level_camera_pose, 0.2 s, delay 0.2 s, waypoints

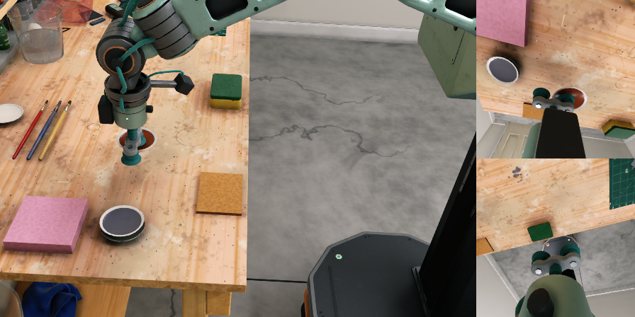R 2 395 1059, 0 100 0, 2 0 100, 40. L -144 560 712, 0 100 3, 2 -3 100, 0. Camera 1547, 3 62 78, 100 -5 0
R501599515500600500502500600040 L464640428500600503502497600000

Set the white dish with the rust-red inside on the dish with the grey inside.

R500599515 L463640403500600500502500600000
